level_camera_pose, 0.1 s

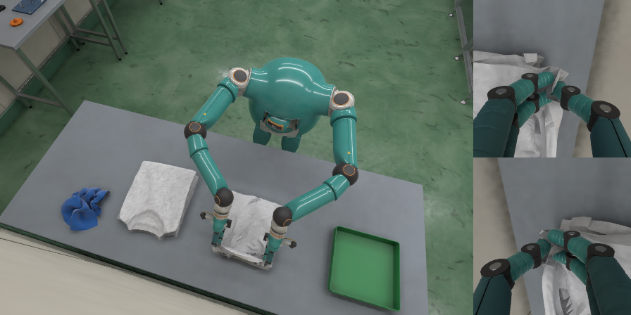R -75 1136 209, -15 83 -54, 24 56 80, 0, tips 0 -10 146, 12 3 147, -12 5 147. L 135 1137 139, -17 83 -53, -24 -56 -80, 0, tips 0 7 146, 12 -6 148, -12 -4 147. Base. Camera 1218, 1 88 47, 100 -1 0
R481784302485583446524556580000t500500500i500500500m500500500 L534784285483583447476444420000t500500500i500500500m500500500 B500500500

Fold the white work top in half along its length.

R480786301485586451524551583000t500522488i500483491m500483492 L534786283485586451475449418000t500476486i500520489m500518491
